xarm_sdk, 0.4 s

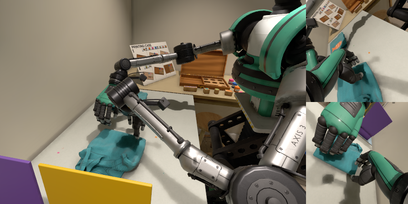R 566 112 76, 5 6 -100, 11 99 7, 36, tips 15 21 124, 21 72 125, 4 72 126, -13 73 121, -28 75 109. L 438 157 76, 0 2 -100, -4 100 2, 35, tips 15 -22 124, 21 -72 125, 4 -72 125, -13 -72 122, -28 -75 109. Base. Camera 307 592 438, 17 -87 -47, -98 -22 5
right.set_servo_cartesian([566.4, 112.2, 75.5, 176.1, 2.5, 173.5])
right.set_gripper_position(316)
right.move_thumb(14.8, 21.3, 124.3)
right.move_index(21.0, 72.0, 125.3)
right.move_middle(4.3, 72.0, 125.6)
right.move_ring(-12.5, 73.0, 121.4)
right.move_little(-27.5, 74.8, 109.4)
left.set_servo_cartesian([437.8, 156.6, 76.1, 179.1, 0.0, -177.5])
left.set_gripper_position(313)
left.move_thumb(15.2, -21.8, 123.8)
left.move_index(21.2, -72.3, 125.2)
left.move_middle(3.6, -72.0, 124.9)
left.move_ring(-12.5, -72.4, 121.8)
left.move_little(-27.7, -74.7, 109.2)
base.move(0.0, 0.0, 0.0)

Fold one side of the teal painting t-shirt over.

right.set_servo_cartesian([570.4, 116.6, 64.8, 175.4, 2.9, 174.2])
right.set_gripper_position(314)
right.move_thumb(15.0, 21.3, 124.3)
right.move_index(21.0, 72.1, 125.3)
right.move_middle(4.3, 71.5, 125.5)
right.move_ring(-12.5, 73.0, 121.3)
right.move_little(-27.6, 74.9, 109.4)
left.set_servo_cartesian([436.6, 135.1, 64.3, 179.0, -0.1, -179.9])
left.set_gripper_position(315)
left.move_thumb(15.3, -21.5, 123.9)
left.move_index(21.2, -71.9, 125.1)
left.move_middle(3.7, -72.0, 124.8)
left.move_little(-27.6, -74.9, 109.2)
